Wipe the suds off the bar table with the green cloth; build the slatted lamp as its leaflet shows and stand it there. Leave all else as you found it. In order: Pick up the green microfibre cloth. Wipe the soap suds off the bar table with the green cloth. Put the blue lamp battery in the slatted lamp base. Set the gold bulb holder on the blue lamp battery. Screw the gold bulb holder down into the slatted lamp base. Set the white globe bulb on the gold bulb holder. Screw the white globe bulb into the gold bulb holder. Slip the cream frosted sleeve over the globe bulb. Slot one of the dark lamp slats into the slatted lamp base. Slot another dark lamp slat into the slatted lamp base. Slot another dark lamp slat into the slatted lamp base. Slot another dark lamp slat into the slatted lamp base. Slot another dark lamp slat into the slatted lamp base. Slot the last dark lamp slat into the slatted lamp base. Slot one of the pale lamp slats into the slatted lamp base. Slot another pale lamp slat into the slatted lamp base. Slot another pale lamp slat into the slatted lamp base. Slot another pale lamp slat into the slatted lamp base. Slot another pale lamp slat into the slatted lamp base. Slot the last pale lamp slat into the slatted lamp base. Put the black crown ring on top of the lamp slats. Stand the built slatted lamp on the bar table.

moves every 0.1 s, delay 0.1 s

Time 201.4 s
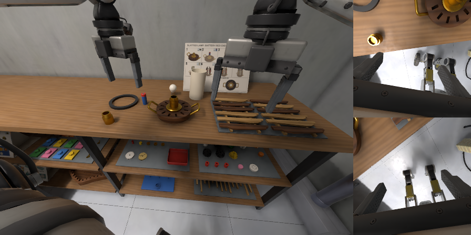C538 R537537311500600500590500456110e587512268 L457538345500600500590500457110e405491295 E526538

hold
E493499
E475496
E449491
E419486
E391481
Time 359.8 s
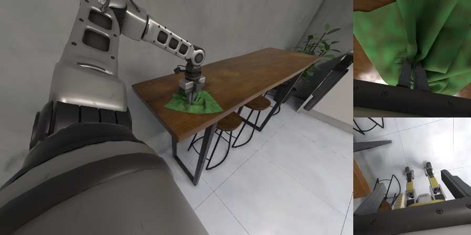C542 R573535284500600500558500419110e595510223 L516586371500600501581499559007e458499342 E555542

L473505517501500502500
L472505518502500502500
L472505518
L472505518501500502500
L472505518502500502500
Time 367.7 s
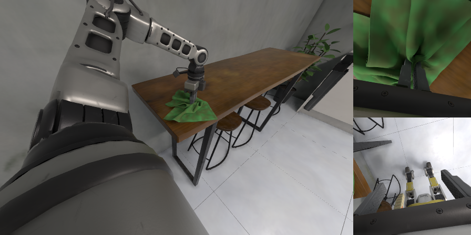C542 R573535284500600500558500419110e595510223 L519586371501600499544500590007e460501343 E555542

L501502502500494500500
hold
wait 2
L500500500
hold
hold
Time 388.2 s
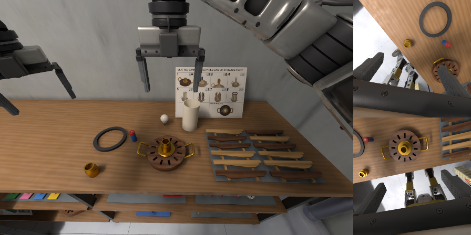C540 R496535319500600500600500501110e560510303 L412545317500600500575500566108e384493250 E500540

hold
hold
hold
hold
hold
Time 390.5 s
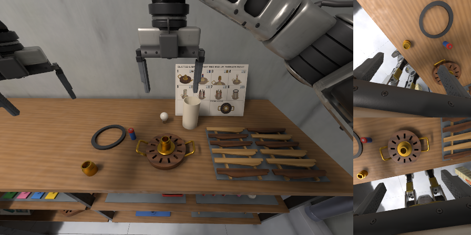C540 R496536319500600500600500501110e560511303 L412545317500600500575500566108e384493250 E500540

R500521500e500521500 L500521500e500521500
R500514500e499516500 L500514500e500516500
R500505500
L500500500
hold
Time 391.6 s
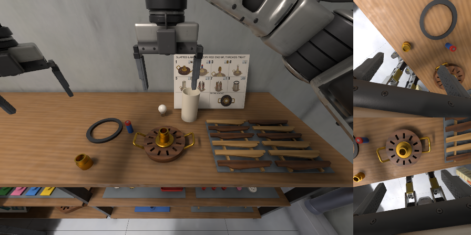C542 R494535320500600500600500503110e558510304 L410544315500600500574500568108e384492248 E499542

hold
hold
hold
hold
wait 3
R508501503500499500500e509496499 L505505505500499500497
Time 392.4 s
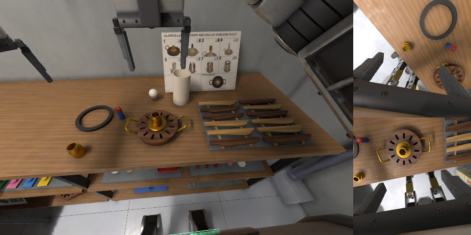C548 R488533320500600500600500510110e553508309 L405542310500600500569500573108e383490241 E495548

R518502506500497500500e520493497 L511512512500499500488
R528503511500496500500e530491495 L518518518500498500500
R534505514500494500500e535490493 L522522523500497500491
R538504514500494500500e537489491 L524526524500497500500
R539504514500494500500e535490489 L525527524500497500491
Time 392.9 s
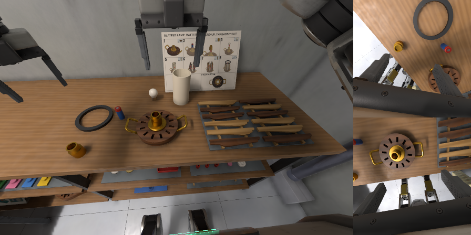C548 R499534325500600500599500516110e565504307 L411549318500600500567500575087e387488250 E495548

R538504515500494500500e532490487 L525525525501497500500e514505532
R538504515500494500500e530492487 L524524526501497500491e513511532
R539504515500494500500 L523524525501497500500
R540505515500494500500 L523525525500497500490
R539505515500494499500 L524524525500497500500e516517530
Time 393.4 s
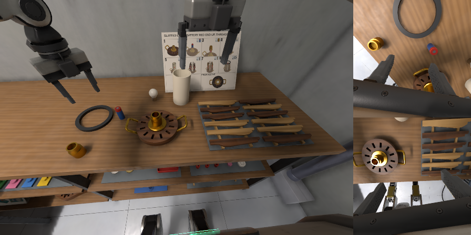C548 R520536333500600500596500527110e583501301 L425563331500600500562500578069e395490268 E495548

R538505514500494499500e521506491 L523524524501497499496
R538506514500494500500 L518520519501498499500e509522521
R538505515500494500500 L513514514501498500500e503523516
R531505512500495499500 L506508507
R522504509500497499500
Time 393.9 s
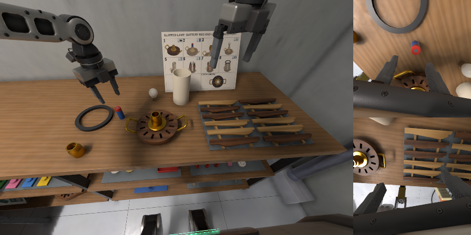C548 R541539341499600500592501538110e594505297 L435574343500600500558500581055e402501281 E495548

R512502504 L500500500
R504500501500499500500
hold
hold
hold
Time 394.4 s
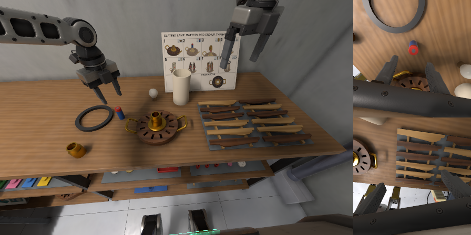C548 R547540343500600500591500542110e597507295 L436575343500600500558500582055e402502282 E495548

hold
L492493497
L484486494
L475479490
L469474487499501500500
L466471486
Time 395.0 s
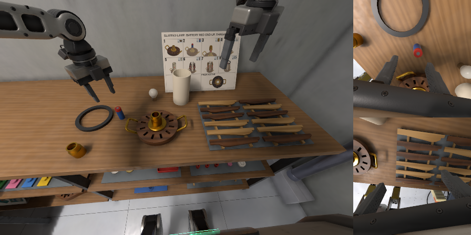C548 R547540343500600500591500542110e597507295 L429570341500600500558500581055e398500277 E495548

L466471485e481497476
L465474483
L464478481
L461485481
L458490482
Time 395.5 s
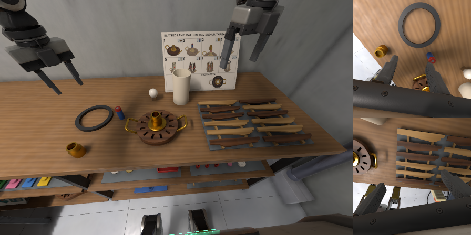C548 R547540343500600500591500542110e597507295 L408554331500600500559500581055e385498260 E495548

L456492483
L455492484
L455492484
L455493483
L457493483e490511484
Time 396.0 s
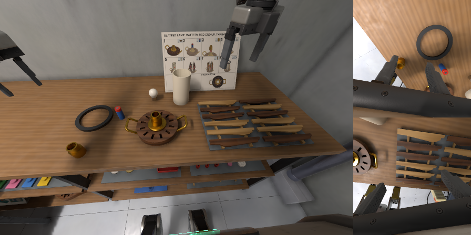C548 R547540343500600500591500542110e597507295 L387550322500600500559500581055e379501251 E495548

L457493482
L457492482
L459492483
L467493486
L476496489
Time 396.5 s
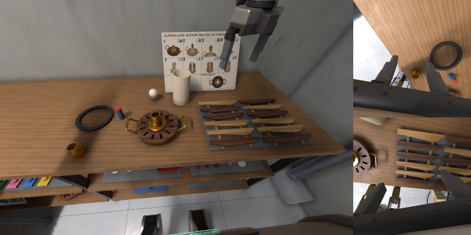C548 R547540343500600500591500542110e597507295 L363546312500600500559500581055e375506243 E495548

L488498494
hold
hold
hold
L500500500
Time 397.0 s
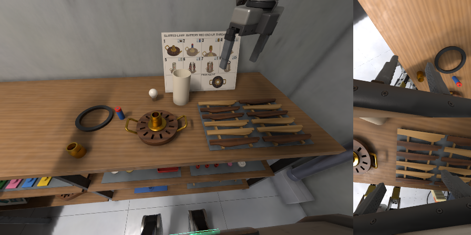C548 R547540343500600500591500542110e597507295 L357545309500600500559500581055e375507242 E495548

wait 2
L499500501501501501500
L498501502
L497502503502502502500
L496502504503504503500
L496503504504505504500e499499494
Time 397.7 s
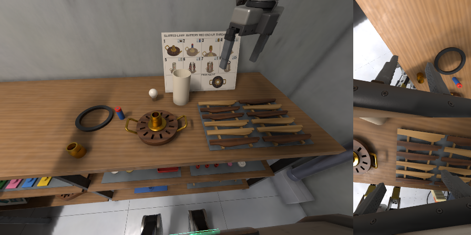C548 R547540343500600500591500542110e597507295 L356545310498600501560500580055e375507241 E495548

L495503505505505505500
L494504506505506505500e499499492
L494505507506508505500e500498492
L494505508507509506500
L495506508507510507500e499501490
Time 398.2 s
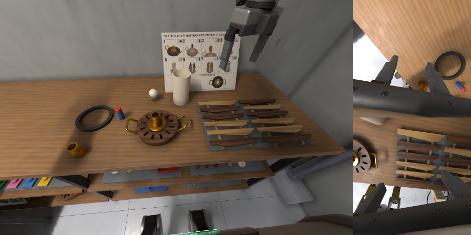C548 R547540343500600500591500542110e597507295 L353547313490599511569499572055e374506238 E495548

L495507509507511508500e499498489
L497506510508512508500e498500489
L498508511508513508500e498502489
L500509512508514508500e498503488
L504510513509516508500e498504488
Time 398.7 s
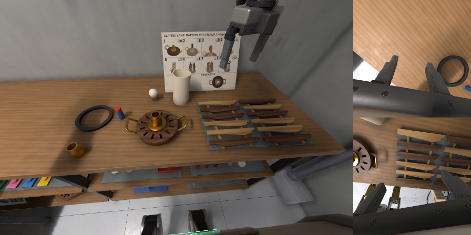C548 R547540343500600500591500542110e597507296 L351552319479593530585502553055e373507231 E495548

L508510513510518508500e498505487
L512510514510519508500e498507487
L517510515511519508500e498508488
L518510517513521509500e498510488
L511505523516524515500
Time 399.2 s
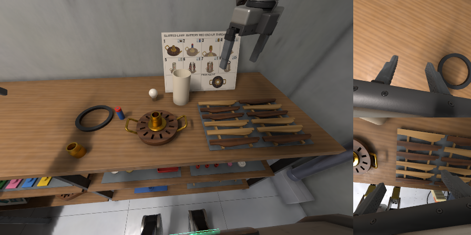C548 R547540343500600500591500542110e597507295 L356557326480583551596508526055e373510225 E495548

L501498531520527523500
L500491536523528529500e495530498
L506485536524527531500
L515479531524524530500
L522476524524523528500
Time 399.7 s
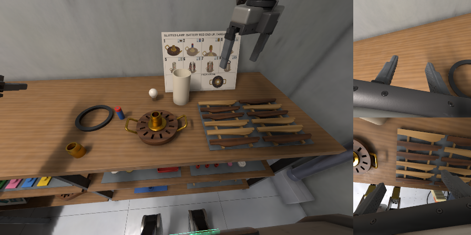C548 R547540343500600500591500542110e597507295 L361553344486544588584553487055e371523223 E495548

L532476518524524527500
L541480511523525526500
L551483504522528526500
L559483498524529529500
L563481496526529532500e500519511
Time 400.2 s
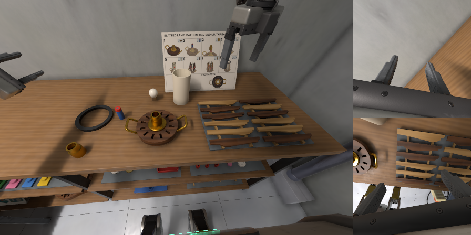C548 R547540343500600500591500542110e597507295 L382542350521504598538592489055e370531226 E495548

L562480494528527534500e500514516
L563482492528525534500
L564488488529525534500e502510522
L562495484529525534500
L558500480528525534500e504503524
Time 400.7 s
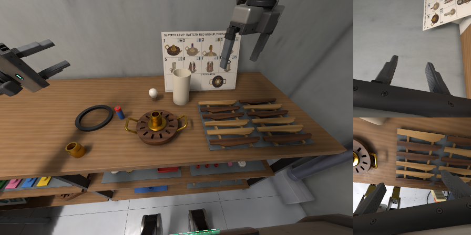C548 R547540343500600500591500542110e597506295 L414534347565488575484594529055e371537234 E495548

L554507478527526533500e505499526
L548512477527526532500
L541517478526526532500e506495527
L532521479524526532500e506489526
L522522480523526531500
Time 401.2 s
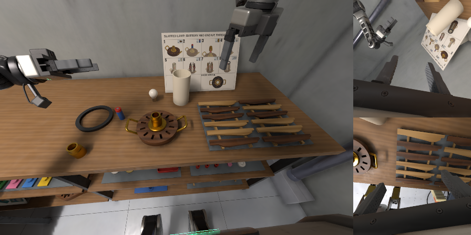C548 R547541343500600500591500542110e597507295 L442539335594511533466546582055e373537247 E495548

L514523483521525530500e507486522
L505523487519524530500
Re500501500 L497521490518523529500e507481517
L491519493515521528500
L485514496513519528500e507480512
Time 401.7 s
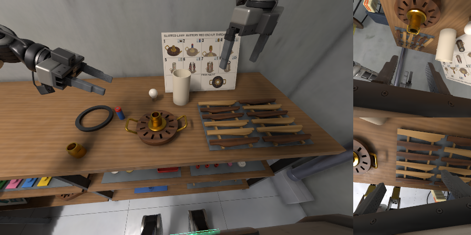C548 R547540343500600500591500542110e597507295 L447552327579561502502495600055e378527260 E495548

L481511498512518527500
L478507500510517526500e507480510
L476503502508515524500
L476499503507513522500e507481507
L476497503505511521500
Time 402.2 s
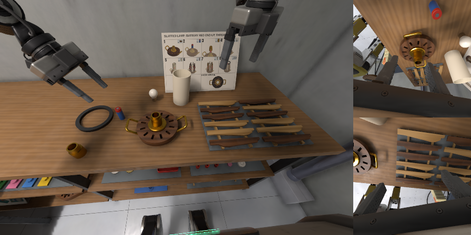C548 R547541343500600500591500542110e597507296 L437557326545589496536486592055e381520264 E495548

L477494504504509519500e507483504
L479493503503507517500
L482492503503506514500
L485492503502505512500
L487493502502503510500e503490501
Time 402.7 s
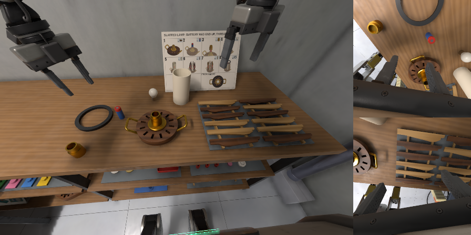C548 R547540343500600500591500542110e597507296 L425552328512599499554494584055e384511266 E495548

L490494501501502507500
L494497500501502505500
L497499501
hold
hold
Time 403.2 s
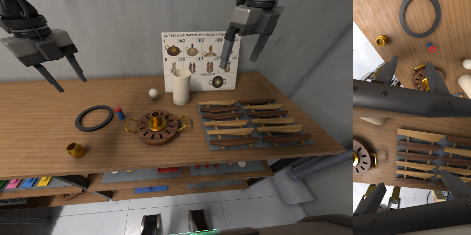C548 R547540343500600500591500542110e597507295 L421551328500600500558500581055e385508267 E495548

L505505504
L511512509
L517520516
L522526521
L524528522499500500500
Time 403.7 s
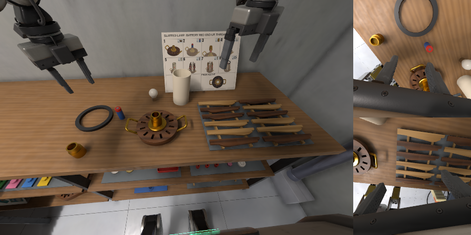C548 R547540343500600500591500542110e597507296 L426557334500600500558500581055e390510274 E495548

L523528522
L518531518
L512534513e511510512
L505530506501500500500
L501522501
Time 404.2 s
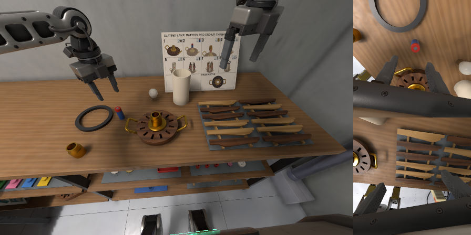C548 R547540343500600500591500542110e597507295 L436573343500600499558501581055e397515283 E495548

L499512499
L499504500
hold
hold
L501504501
L501509501
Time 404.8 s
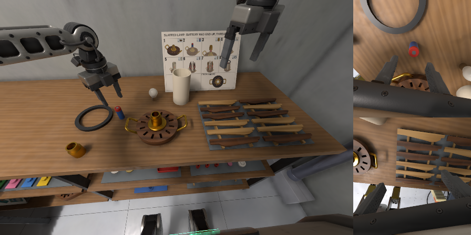C548 R547540343500600500591500542110e597506296 L436578343500600500558500581055e397517283 E495548

L501514502
L502517504
L502520503
L501520502
L500516501
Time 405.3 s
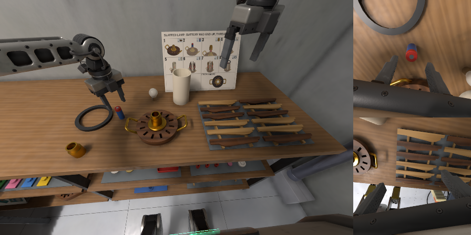C548 R547540343500600500591500542110e597506295 L436585344500600500558500581055e398520284 E495548

L499510501
L499505500
L500502500
hold
hold
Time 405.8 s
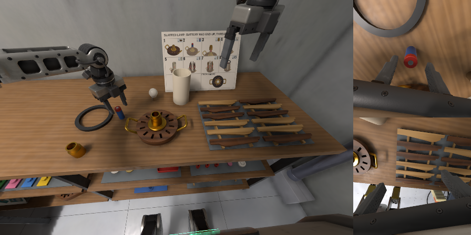C548 R547540343500600500591500542110e597506295 L436591345500600500558500581055e398523285 E495548

L500500500500500500460
L500500500500500500460
L500500500500500500460
L500500500500500500475
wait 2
L500490499
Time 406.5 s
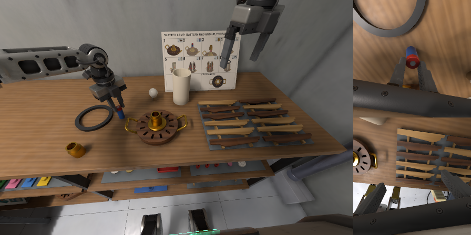C548 R547540343500600500591500542110e597506295 L436591345500600500558500581025e398522285 E495548

L500479499
L502467498501499500500
L506459496500497500500
L514459494500494500500
L523465492500491500500
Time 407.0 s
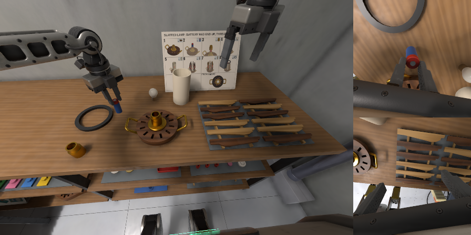C548 R547540343500600500591500542110e597507296 L438575343500600500555500583025e398515284 E495548

L530472489500489500500e511481504
L533477488500488500500
L537486486500487500500
L541494484499487500500
L543498483500486500500
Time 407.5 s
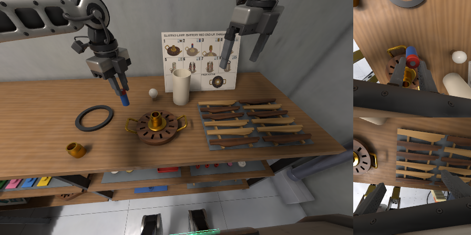C548 R547540343500600500591500542110e597507296 L453564338500600501538500592025e403509286 E495548

L544497484500486500500
L544496484500486499500
L541498485500486499500
L527506489500491500500e517495506
L512513494500496500500
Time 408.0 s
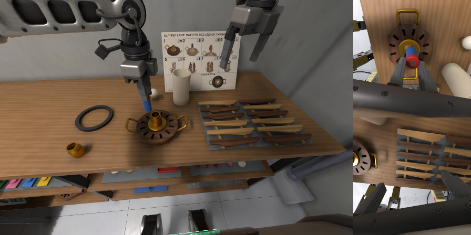C548 R547540343500600500591500542110e597507296 L478563329500600500511500599025e417505292 E495548

L503510498
hold
hold
L500501501501500500500
L500502501503500499500
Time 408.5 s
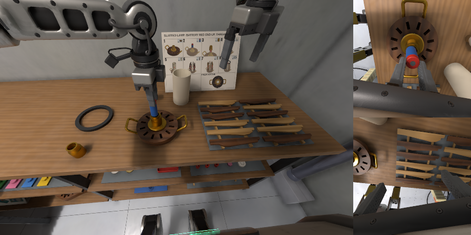C548 R547540343500600500591500542110e597507296 L480566328500600501509500600025e417506292 E495548

L500502500504500499500
L500501500503500500500
L500500500502500500500
hold
hold
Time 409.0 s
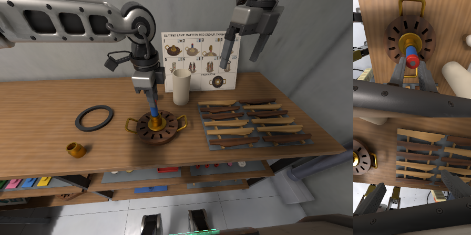C548 R547540343500600500591500542110e597507295 L480567328501600506509494599025e416505292 E495548

L500500501
L500502501
L500505500
L500507500
L500500500
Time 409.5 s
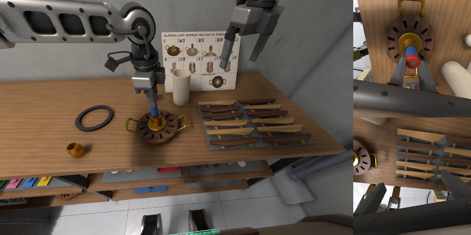C548 R547540343500600500591500542110e597507296 L480567328501600506509494599025e416506292 E495548

L499499501
hold
hold
hold
hold
L500500499499500500500
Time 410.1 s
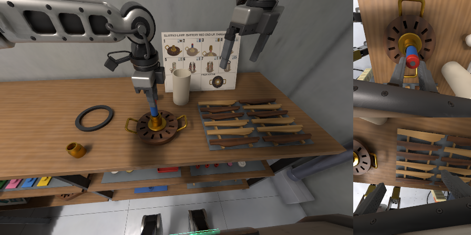C548 R547540343500600500591500542110e597507295 L480567328501600506509494599025e416506292 E495548

L501501499498500500500
L501501499498500500500
hold
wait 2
L500501500
L500502500
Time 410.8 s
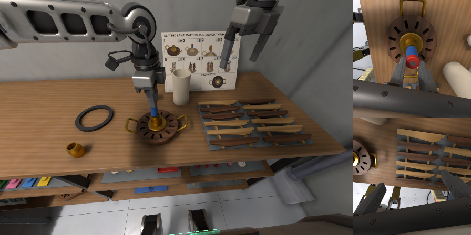C548 R547540343500600500591500542110e597507296 L480567328501600504509496599025e416506292 E495548

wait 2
L499502500
hold
L499502501
L500502501
hold
L501502500
hold
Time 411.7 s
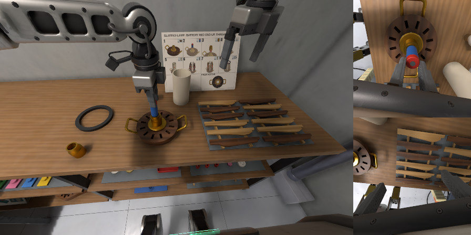C548 R547540343500600500591500542110e597507296 L481567328501600503509497600025e417506292 E495548

L499501499
hold
L498502499
L498502500
L497502501
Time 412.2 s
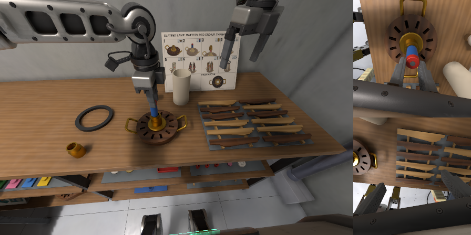C548 R547540343500600500591500542110e597507296 L480567328501600504509496599025e416506292 E495548

hold
L499502501
L500502502500500500500
L500502503
L501502503
